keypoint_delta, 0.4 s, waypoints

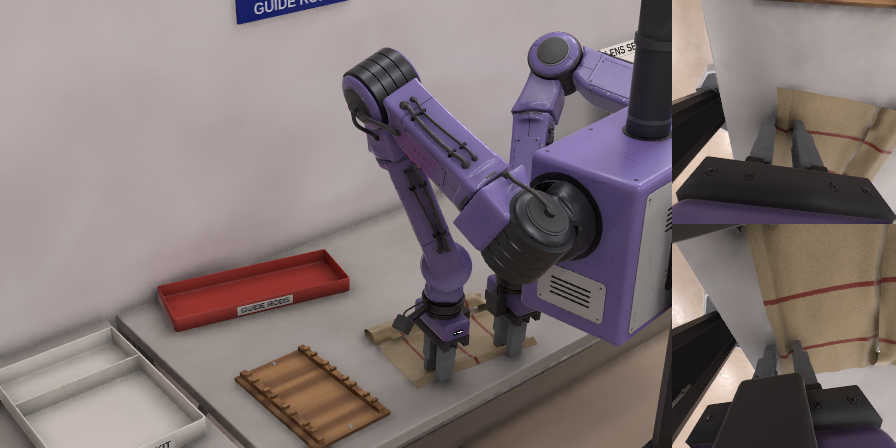R 281 1000 1453, -3 100 5, -47 -5 88, 26. L 153 1000 1383, -3 100 6, -47 -7 88, 26. Base. Camera 1815, -1 46 89, 100 2 0

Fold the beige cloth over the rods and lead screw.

R498503502497499507504500494 L498503502505500492498498505 B500500500
